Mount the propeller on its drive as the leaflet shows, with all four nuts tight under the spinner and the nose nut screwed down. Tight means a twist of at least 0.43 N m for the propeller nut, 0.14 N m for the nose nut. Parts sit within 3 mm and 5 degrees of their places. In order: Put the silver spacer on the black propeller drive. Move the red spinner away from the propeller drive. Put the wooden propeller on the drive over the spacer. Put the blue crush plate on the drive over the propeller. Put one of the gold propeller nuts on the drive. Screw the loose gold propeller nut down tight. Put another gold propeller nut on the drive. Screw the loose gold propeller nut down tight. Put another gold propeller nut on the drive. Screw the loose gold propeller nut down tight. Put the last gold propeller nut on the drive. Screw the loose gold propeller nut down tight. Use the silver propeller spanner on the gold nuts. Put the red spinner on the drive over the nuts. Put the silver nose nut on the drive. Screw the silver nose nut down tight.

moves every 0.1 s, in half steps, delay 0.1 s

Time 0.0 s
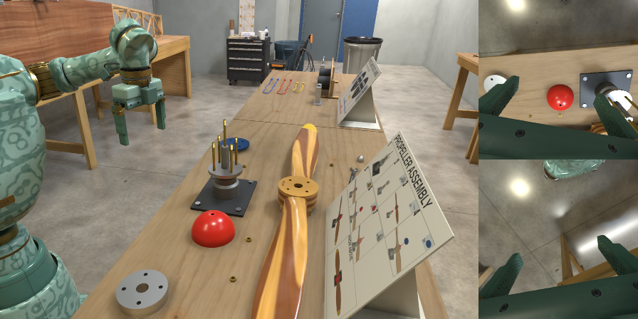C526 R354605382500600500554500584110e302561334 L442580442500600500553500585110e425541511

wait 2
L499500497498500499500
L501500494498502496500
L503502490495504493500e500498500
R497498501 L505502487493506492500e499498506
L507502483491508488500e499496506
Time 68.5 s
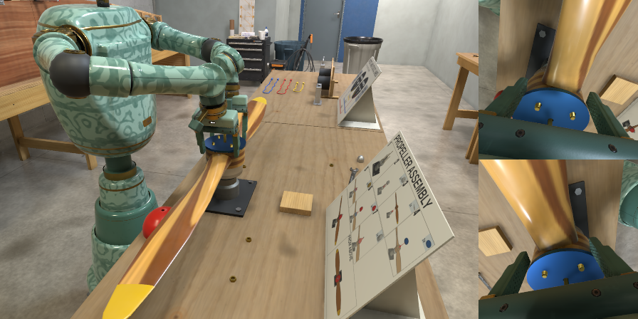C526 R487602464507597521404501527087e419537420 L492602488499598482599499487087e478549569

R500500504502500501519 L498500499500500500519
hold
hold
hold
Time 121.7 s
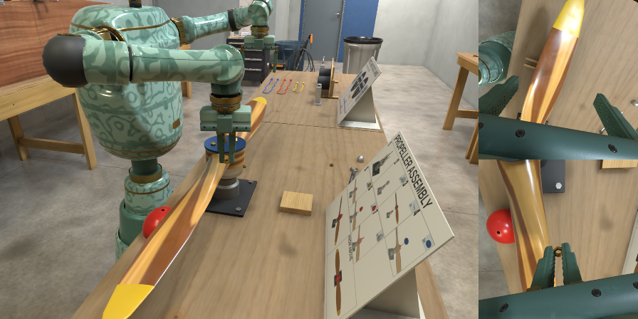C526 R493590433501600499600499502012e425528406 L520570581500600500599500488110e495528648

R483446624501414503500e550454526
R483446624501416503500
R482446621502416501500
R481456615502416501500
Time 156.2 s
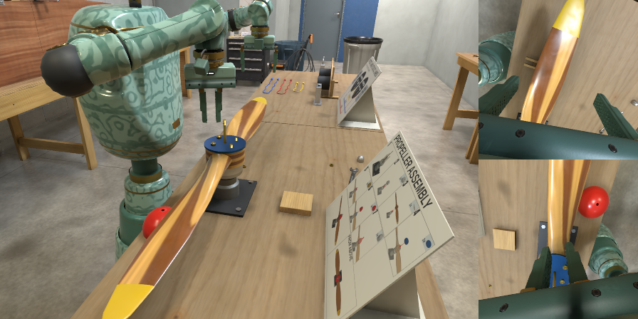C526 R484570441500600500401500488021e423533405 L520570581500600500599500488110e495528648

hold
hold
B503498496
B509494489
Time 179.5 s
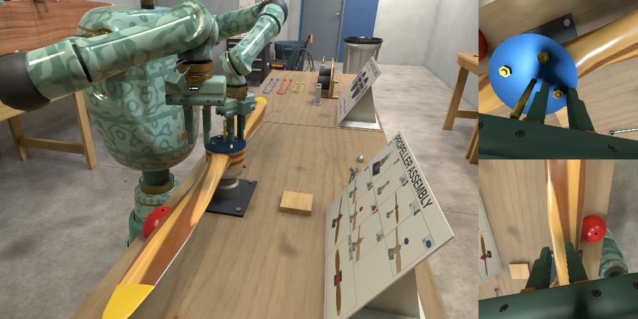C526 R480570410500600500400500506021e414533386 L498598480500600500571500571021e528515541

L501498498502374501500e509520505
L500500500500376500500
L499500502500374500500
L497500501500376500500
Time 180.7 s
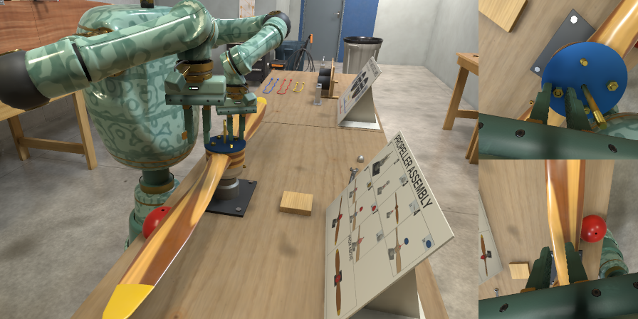C526 R480570410500600500400500506021e414532386 L498598481500600500408500460021e531527543

L499502502500376500500
L499500502501374498500e506534506
L499500502501378498500
L500500500500378500500
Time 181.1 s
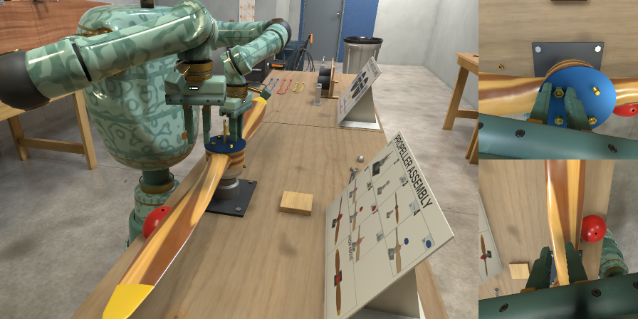C526 R480570410500600500400500506021e414533386 L498598481500600500473500404021e532534544

L500498500500374500500
L499500502500374500500
L499500502501376498500
L500500500500376500500
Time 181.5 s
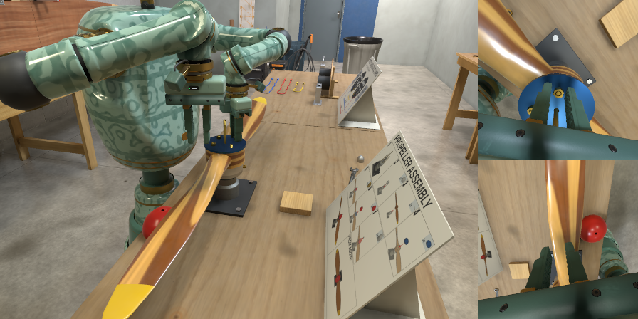C526 R480570410500600500400500506021e414533386 L498598481500600500549500413021e532539544

L498500499500384500500
L500500500500426500500
hold
L499498502500496500500
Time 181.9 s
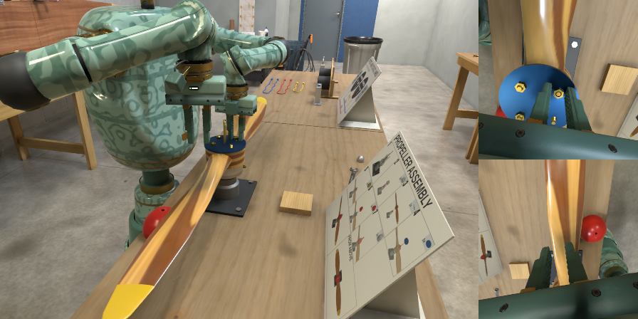C526 R480570410500600500400500506021e414533386 L498598480500600500596500471021e532545545

hold
hold
L500500500500550500486
L500500500500600500500
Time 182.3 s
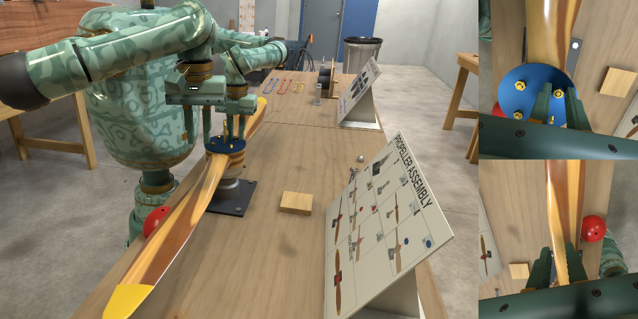C526 R480570410500600500400500506021e414533386 L498598480500600500595500470020e532544545

L497500501500624500500
L497500501500626500500
L497500501500624500500
L497500501500626500500
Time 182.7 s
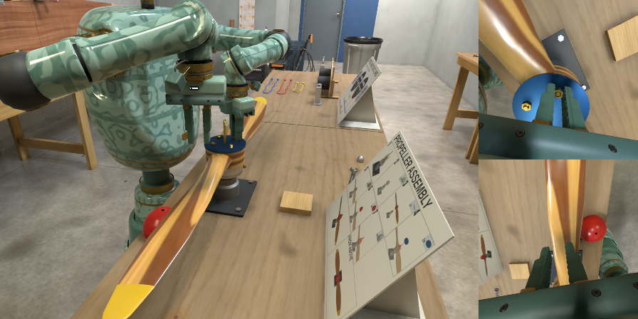C526 R480570410500600500400500506021e414533386 L498598480500600500549500413012e532539544

L496500502500626500500
L496500502500626500500
L496500502500626500500
L496500502500626500500
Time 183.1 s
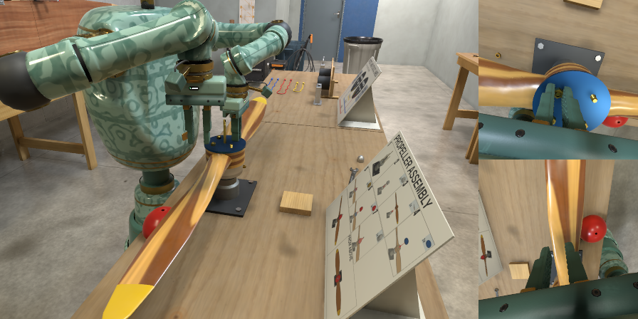C526 R480570410500600500400500506021e414533386 L498598480500600500462500408012e532532543

L496500502500626500500
L496500502500624500500
L496500502500624500500
L498500503500624500500
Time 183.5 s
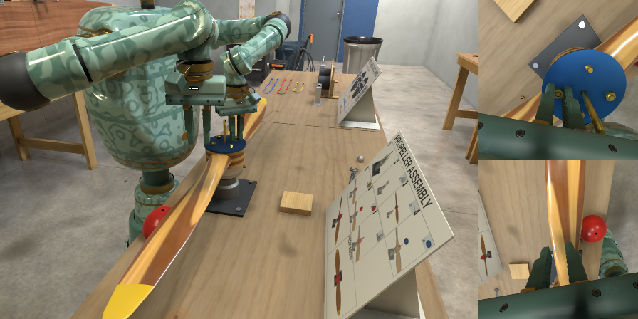C526 R480570410500600500400500506021e414533386 L498598480500600500404500473012e531526542

L498500503500626500500
L498500503500624500500
L498500503500624500500
L498500503500624500500
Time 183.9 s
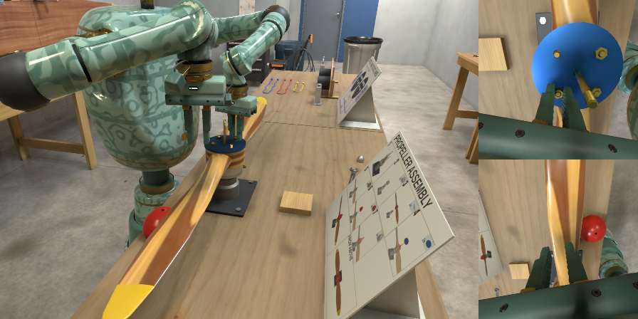C526 R480570410500600500400500506021e414533386 L498598480500600499418500558012e530521542

L498500503500624500500
L498500503501626498500
L499500502501626498500
L499500502500626500500
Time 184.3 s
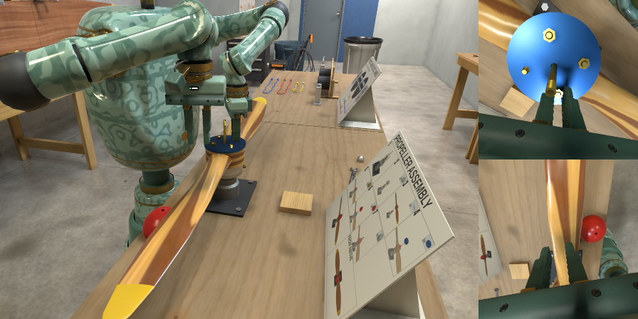C526 R480570410500600500400500506021e414533386 L498598480500600499494501600012e528517541

L499500502500624500500
L499500502500606500514
L499500502500526500509
L500498500501434498500e504514500
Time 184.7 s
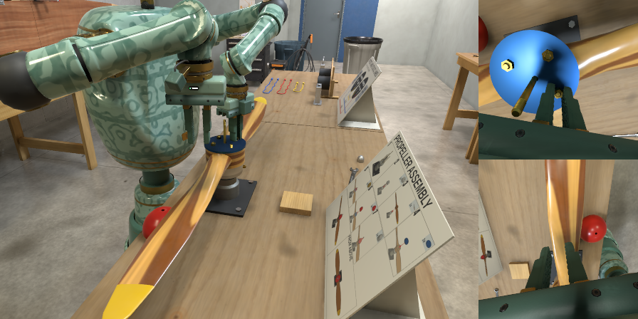C526 R480570410500600500400500506021e414533386 L498598480499600500572501570021e527515541

L500498500501384498500
L500500500500374500500
L500500500500374500500
L500498500500376500500
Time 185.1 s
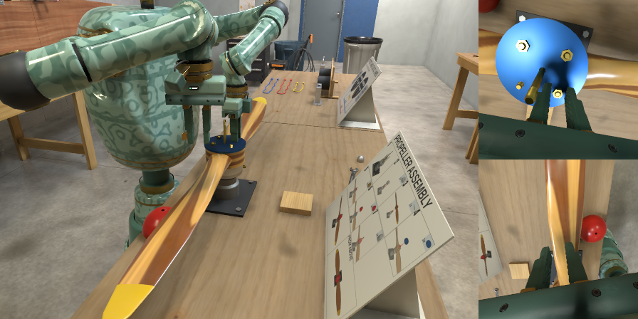C526 R480570410500600500400500506021e414533386 L498598480500600500516500599021e528518541

L500498500500376500500
L499498502500376500500
L499498502498374499500
L499498502498376499500
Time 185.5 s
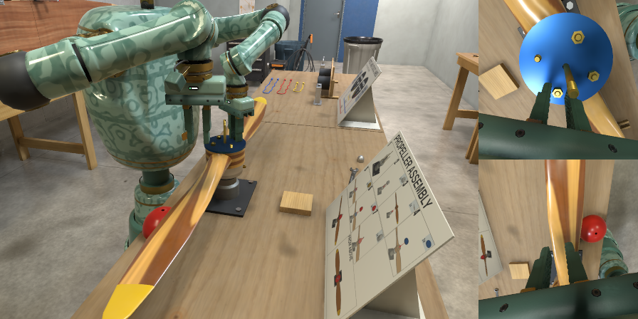C526 R480570410500600500400500506021e414533386 L498598480500600500433500575021e530521542

L499500502500376500500
L500500500500376500500
L500500500500376500500
L500498500500376500500
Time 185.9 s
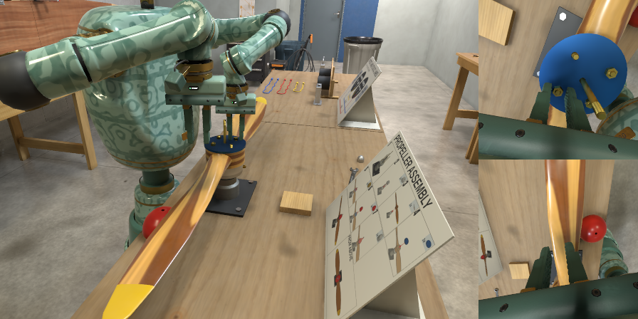C526 R480570410500600500400500506021e414533386 L498598481500600500401500483021e531526543

L497500501500376500500
L497500501500376500500
L499500502500376500500
L500498500500376500500
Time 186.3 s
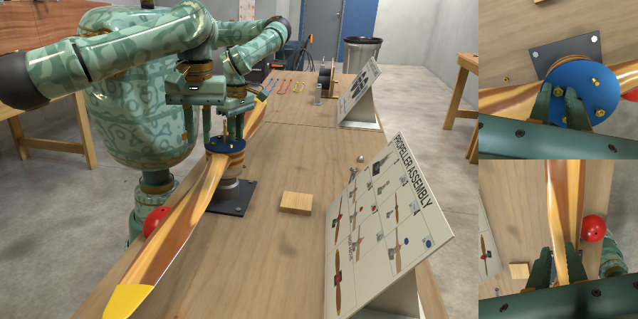C526 R480570410500600500400500506021e414533386 L498598481500600500451500413021e532531544

L500500500501376498500
L500500500502376501500
L499500502500376500500
L499500502500376500500
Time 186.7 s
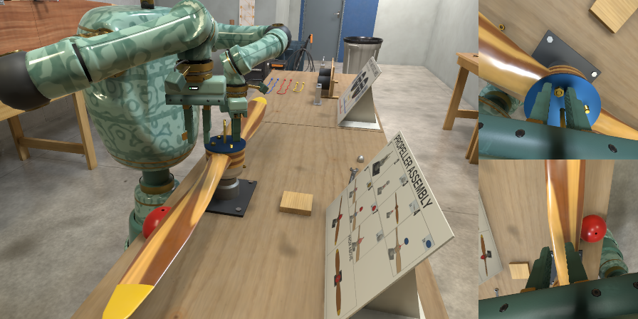C526 R480570410500600500400500506021e414533386 L498598480500600500538500407021e532538544

L497500501500376500500
L499500502500384500500e497540501
L499500502500424500500
L500500500500470500500
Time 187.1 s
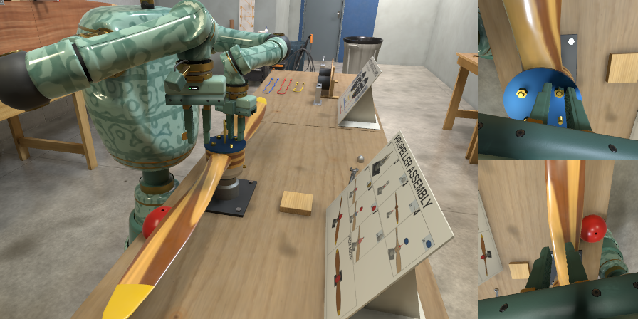C526 R480570410500600500400500506021e414533386 L498598481500600500591500459021e532543545

hold
hold
L500498500500550500486
L500498500500600500500
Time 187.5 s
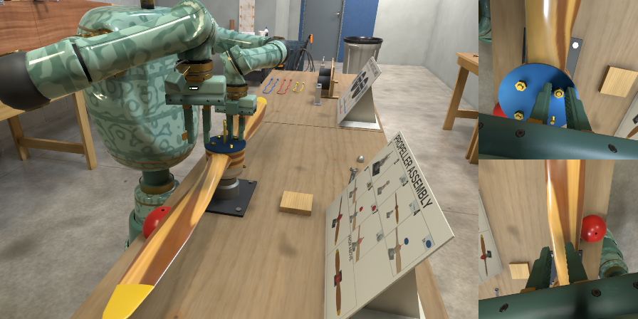C526 R480570410500600500400500506021e414533386 L498598480500600500596500471021e532545545

L497498501500624500500
L497498501500624500500
L497498501500624500500
L499498502500626500500
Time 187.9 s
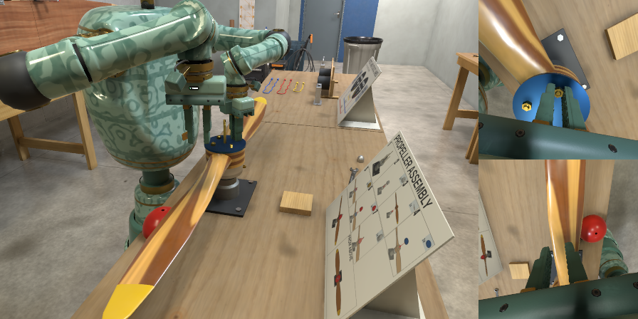C526 R480570410500600500400500506021e414533386 L498598480500600500537500407012e532536544

L499498502500624500500
L499498502500624500500
L499498502500626500500
L499498502498626499500
